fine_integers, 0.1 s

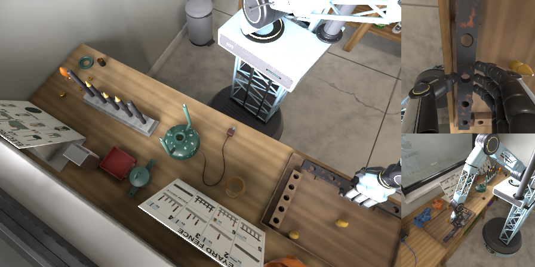R 235 640 59, 5 1 -100, 98 20 5, 32, tips 0 -34 175, 30 21 178, 0 21 178, -30 22 178. Base. Camera 681 312 974, -22 -28 -93, -68 73 -6
23450,64021,5875,19694,24066,597,3208,0,-3411,17495,3035,2102,17784,0,2127,17763,-3034,2166,17756,0,0,0

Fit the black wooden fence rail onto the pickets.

23453,64055,6741,19694,24064,597,1737,0,-1059,16772,3034,1049,17462,0,953,17399,-3034,1094,17405,-4,0,1
